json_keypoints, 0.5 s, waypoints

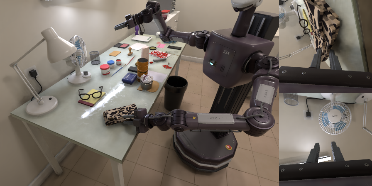R 616 -448 355, 87 -35 -34, 37 93 0, 30. L 731 59 34, 62 -69 -38, 7 53 -85, 20. Camera 878 604 631, -30 -74 -60, -93 37 1
{"right": {"points": [511.3, -405.8, 395.8, 606.7, -471.0, 354.9, 625.4, -424.3, 355.1]}, "left": {"points": [657.4, 141.6, 78.8, 732.9, 69.4, 16.5, 730.1, 48.3, 50.6]}}

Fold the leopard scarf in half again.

{"right": {"points": [511.3, -405.6, 395.9, 606.7, -470.9, 355.1, 625.4, -424.2, 355.2]}, "left": {"points": [649.0, 155.1, 119.7, 726.6, 97.5, 45.7, 722.8, 69.6, 74.4]}}
